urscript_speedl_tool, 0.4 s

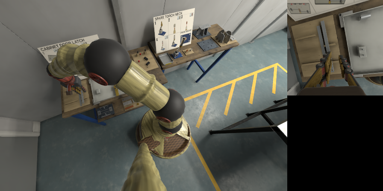R -472 662 325, -17 98 8, 96 15 22, 22. Base. Camera 754, 0 92 40, 100 0 0

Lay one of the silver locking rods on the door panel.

speedl(in_tool([-0.008, -0.070, 0.059, -0.30, -0.24, -0.32]), a=5)
rq_move(213)
set_base([0.000, 0.000, 0.000])
